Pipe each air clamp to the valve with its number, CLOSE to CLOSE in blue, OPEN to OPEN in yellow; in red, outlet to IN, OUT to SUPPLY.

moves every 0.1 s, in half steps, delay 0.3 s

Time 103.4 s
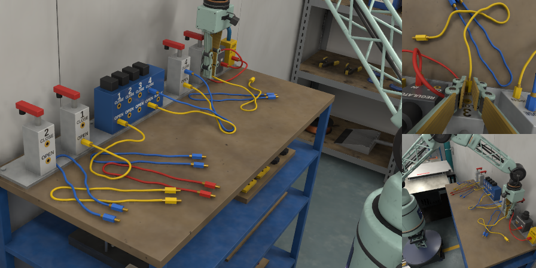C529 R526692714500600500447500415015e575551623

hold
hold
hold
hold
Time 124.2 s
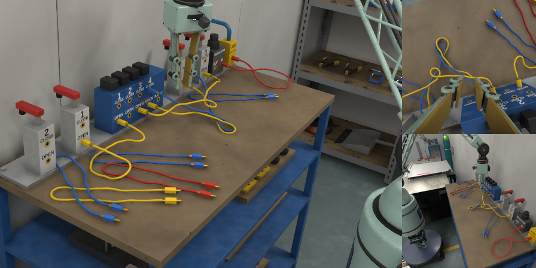C529 R504670640499600500413499451035e569511575

R603512582502572498500
R603512582502572496500
R601512580502574496500
R601512582502574496500
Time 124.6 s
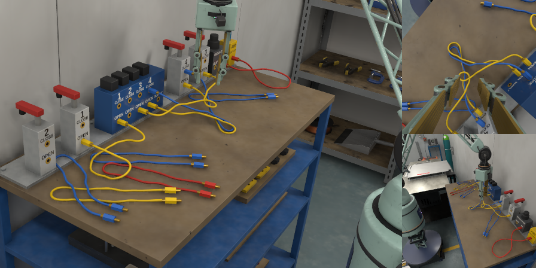C529 R525672657498600499400498503050e580512585

R603514582502574496500
R601514580502572498500
R601514580504572498500
R594524577504568496500
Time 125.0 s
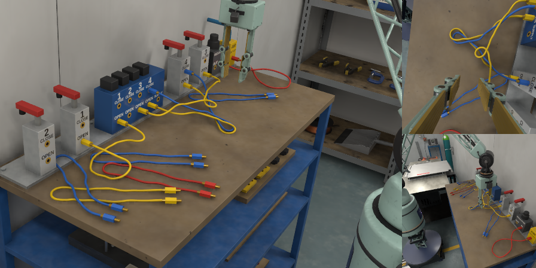C529 R546675675499600499416500554050e590515596

R584534569504562496500
R569548557502552498500
R554552544504540498500
R536548529504528498500
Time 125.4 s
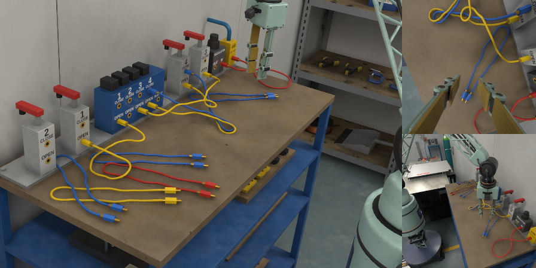C529 R567678692499600499454500589050e600520607

R520536518504516498500
R511520509504508498500
hold
R500500500
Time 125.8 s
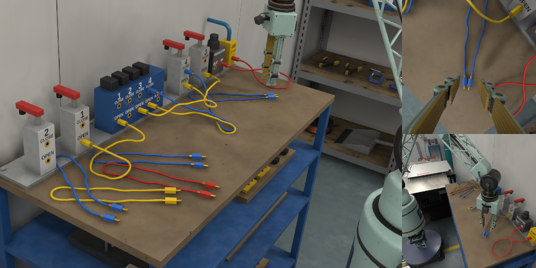C529 R578688702499600499484501599050e606527616

hold
hold
R498508502500500500480
R496516506
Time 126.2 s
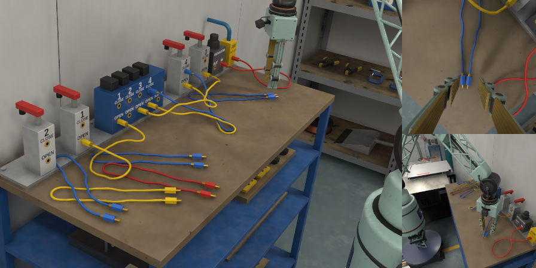C529 R580690703499600500488500599050e606528618

R497526510
R497530510
R497528508
R498522504
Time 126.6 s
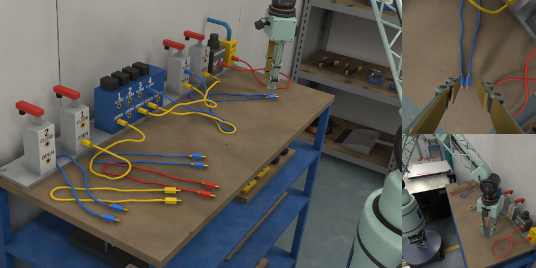C529 R579692703500600500488500599038e605529619

R500514498
R502514494
R501512492
R501514488
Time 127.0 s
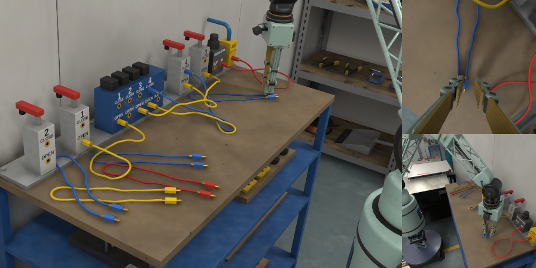C529 R579698705500600500488500599030e604533622

R501516488
R501516490
R502514496
R502510500
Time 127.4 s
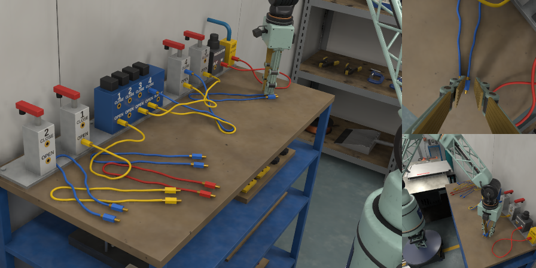C529 R579699703500600500488500599028e604533622

hold
hold
hold
R502506500500500500490
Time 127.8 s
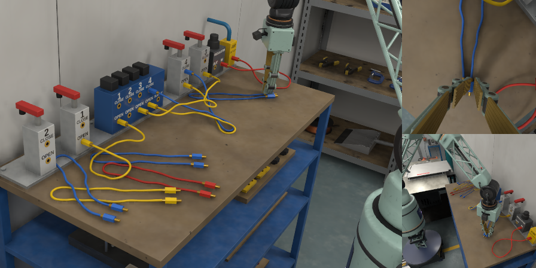C529 R579700702500600500488500599027e604533622

R502506500500500500490
R502506500500500500490
R502510500498500500490
R504508498498500500490
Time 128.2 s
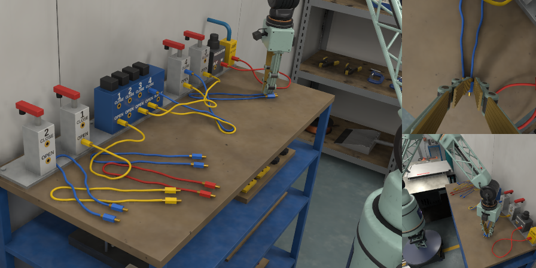C529 R579700703500600500488499599026e604533622

R504508498498500500490
R504510496500500500490
R502510498500500500491
R502514496498500500493
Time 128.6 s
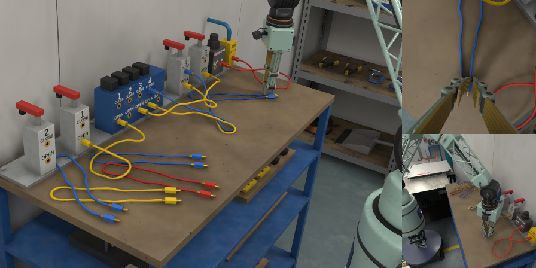C529 R579700703500600500488499599016e604533622

R502514496498500500494
R502514496498500500494
hold
hold
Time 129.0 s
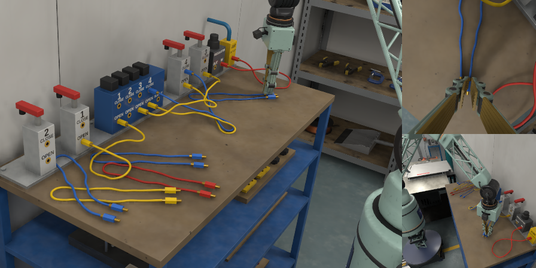C529 R579700703499600501487499599011e604533621

hold
hold
hold
hold
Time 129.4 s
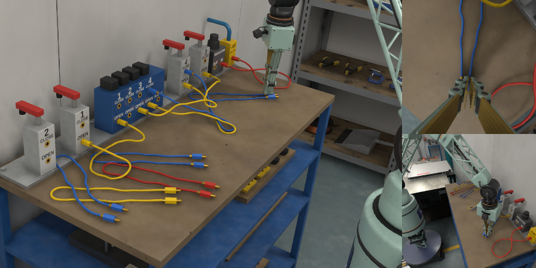C529 R579699703500600500487500599004e604533621

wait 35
R502518498500500500518
hold
hold
hold
hold
hold
